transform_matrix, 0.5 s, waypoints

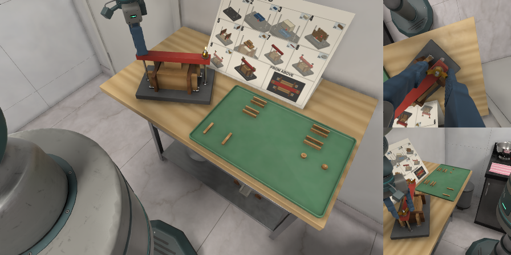R 590 183 963, -1 0 -100, 72 70 -1, 42. Camera 47 -293 1412, 53 29 -80, 43 -90 -5
matrix: -0.695 0.719 -0.005 0.590 0.719 0.695 -0.003 0.183 0.002 -0.006 -1.000 0.963; gripper: 0.042

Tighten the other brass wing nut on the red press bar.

matrix: -0.311 0.950 -0.005 0.596 0.950 0.311 0.003 0.174 0.004 -0.004 -1.000 0.964; gripper: 0.036
